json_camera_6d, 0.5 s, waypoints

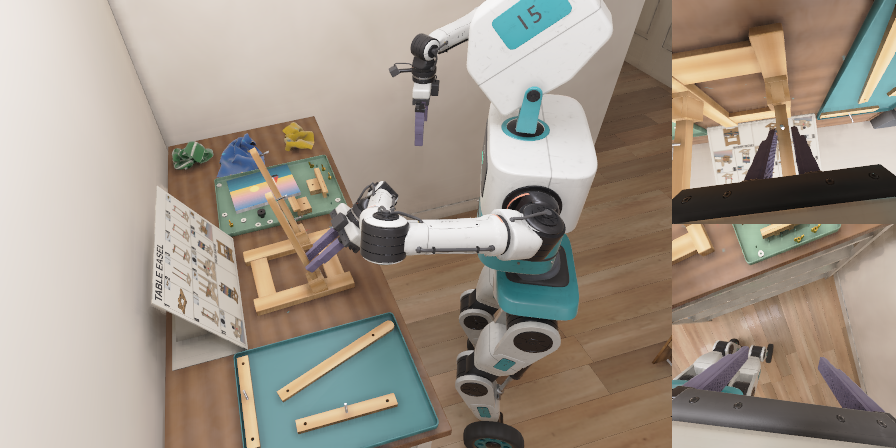R 263 -293 1455, 9 72 69, 23 -69 69, 128. L -68 99 1230, -71 65 29, 29 64 -71, 27. Base. Camera 1042, -9 -72 -69
{"right": {"position": [0.263, -0.293, 1.455], "rotation": [-0.970, -0.098, 0.223, 0.228, -0.686, 0.691], "gripper": 0.128}, "left": {"position": [-0.068, 0.099, 1.230], "rotation": [0.646, 0.421, 0.637, 0.289, 0.637, -0.714], "gripper": 0.027}, "base": [0.000, 0.000, 0.000]}

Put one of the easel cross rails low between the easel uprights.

{"right": {"position": [0.263, -0.293, 1.455], "rotation": [-0.970, -0.098, 0.223, 0.228, -0.687, 0.690], "gripper": 0.128}, "left": {"position": [-0.063, 0.095, 1.228], "rotation": [0.643, 0.421, 0.640, 0.289, 0.640, -0.712], "gripper": 0.042}, "base": [0.000, 0.000, 0.000]}
